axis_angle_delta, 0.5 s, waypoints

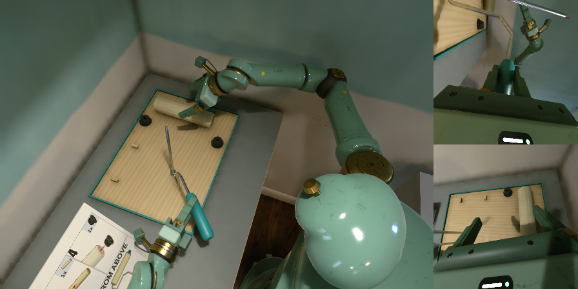R 642 -287 187, 67 24 -70, 34 -94 0, 110. L 443 -11 159, 6 -100 -1, 0 -1 100, 31. Base. Camera 271 217 911, 24 -48 -84, -86 -51 5

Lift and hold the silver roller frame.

right position: 0.0 0.0 0.0
left position: -0.1 0.0 -0.5; rotation: -0.81 0.59 0.06 0.5; gripper: 2.1
